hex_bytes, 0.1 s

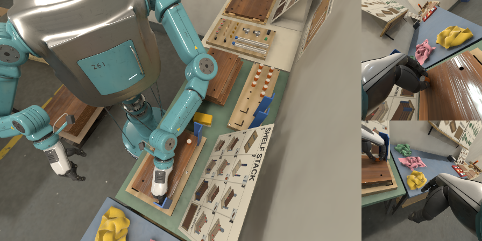R -387 628 146, 17 98 6, 18 3 -98, 47, tips 15 4 124, 15 89 126, 6 44 74. L -112 720 74, 3 99 -15, 12 14 98, 12, tips 15 -33 124, 24 -58 125, 6 -62 125. Base. Camera 808, -6 89 45, 100 6 0

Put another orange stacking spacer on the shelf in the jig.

800800800800800800837800800800800800800800800800800802811800800800FFD800800800800800800800800800800800800
